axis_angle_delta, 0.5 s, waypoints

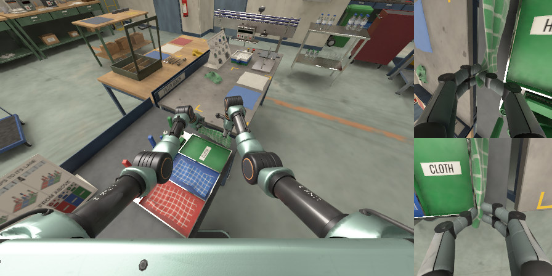R 654 -120 141, 8 0 -100, 88 -48 7, 6, tips 0 -18 148, 12 5 144, -12 4 145. L 736 40 126, 45 -28 -85, -74 41 -53, 0, tips 0 1 145, 12 -11 147, -12 -12 146. Base. Head 0 52. Camera 131 0 774, 61 0 -79, 0 -100 0

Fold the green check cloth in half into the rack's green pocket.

right position: -0.5 0.2 -0.4; rotation: 0.53 0.85 -0.01 1.0; gripper: 0.5; thumb: 0.0 0.0 0.0; index: 0.0 0.0 0.0; middle: 0.0 0.0 0.0
left position: -0.4 0.2 -0.6; rotation: -0.24 0.86 0.46 0.6; thumb: 0.0 -0.8 -0.4; index: 0.0 0.9 -0.3; middle: 0.0 0.6 -0.2
base: -0.1 0.0 0.0
head: 0.0 0.1
